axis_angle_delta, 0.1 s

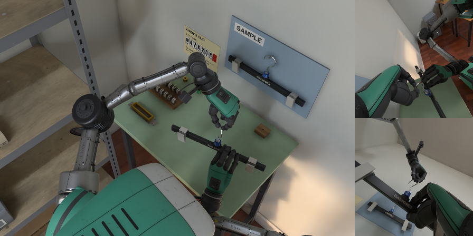R 503 -18 170, 100 3 3, -3 6 100, 18, tips 14 21 124, 20 55 127, 4 55 126, -13 54 122, -28 49 109. L 509 13 280, 0 2 -100, 3 100 2, 0, tips 17 -38 122, 17 -55 124, 7 -44 68, -9 -40 60, -21 -40 54. Base. Camera -115 -176 1144, 54 29 -79, 48 -88 0

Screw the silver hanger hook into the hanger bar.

right position: 0.0 -0.1 0.0; rotation: 0.67 -0.36 0.65 0.1; gripper: 0.4; thumb: 0.0 2.9 -0.9; index: -0.1 -1.7 -0.7; middle: 0.0 -0.6 -0.3; ring: 0.0 -0.3 -0.1; little: 0.1 -0.1 0.0
left position: -0.2 -0.1 0.0; rotation: -0.02 0.03 -1.00 31.5; thumb: -0.1 0.1 0.1; index: 0.0 0.1 0.0; middle: 0.0 0.0 -0.1; ring: 0.0 0.0 -0.1; little: 0.0 0.0 -0.1
base: 0.0 0.0 0.0
